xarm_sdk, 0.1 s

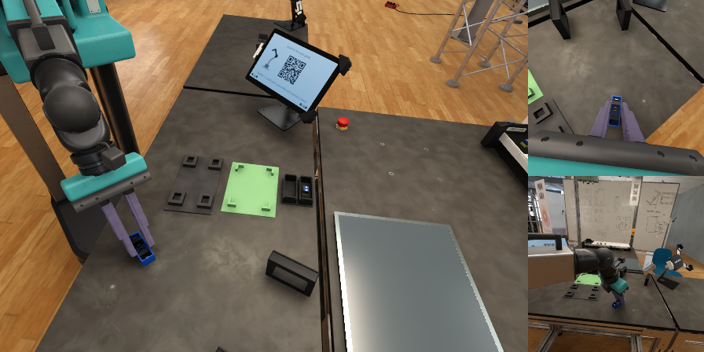R 780 -68 935, 42 1 -91, 1 -100 0, 24. Camera 1153 -118 1459, -51 49 -71, 64 76 8
arm.set_servo_cartesian([780.0, -68.1, 935.1, -179.8, -25.1, 0.7])
arm.set_gripper_position(157)

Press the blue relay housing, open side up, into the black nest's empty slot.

arm.set_servo_cartesian([780.2, -66.7, 946.0, -179.8, -25.1, 0.7])
arm.set_gripper_position(3)
